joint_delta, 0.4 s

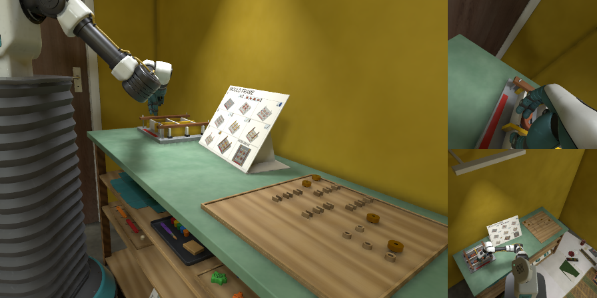R joints -1 46 111 57 -66 -16, 440 -350 901, 1 0 -100, 87 49 1, 31, tips 15 24 124, 24 70 126, 6 70 125, -10 40 66, -22 39 60. Torso joints 395. Base. Camera -945 -708 1126, 96 1 -27, 3 -100 5

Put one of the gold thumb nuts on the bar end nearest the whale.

R460535527514533531501t500500500i500501500m500500500r500501499l500500500 B500500500
